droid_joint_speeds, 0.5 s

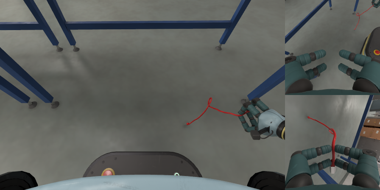R joints 50 123 -95 136 38 3 31, 348 -381 327, 72 27 -64, 57 28 77, 3, tips 19 -8 108, 19 10 108, -19 11 108, -19 -10 107. L joints 59 120 -51 114 149 -67 20, 381 382 561, 45 -60 -66, -86 -50 -13, 26, tips 19 21 109, 19 -21 109, -19 -21 109, -19 21 109. Torso joints 111. Base. Head 0 57. Camera 120 0 797, 54 0 -84, 0 -100 0

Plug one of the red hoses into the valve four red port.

[0.49, 0.45, -0.19, -0.02, -0.68, 0.67, -0.99, 1.00, 0.000, 0.000, 0.000, 0.000, 0.000, 0.000, 0.000, 0.000, 0.000, 0.000, 0.000, 0.000, 0.00, 0.00, 0.00, 0.00, 0.00, 0.00, 0.00, 0.77, 0.000, 0.000, 0.000, 0.000, 0.000, 0.000, 0.000, 0.000, 0.000, 0.000, 0.000, 0.000, 0.000, 0.000, 0.000, 0.000, 0.00, 0.00]
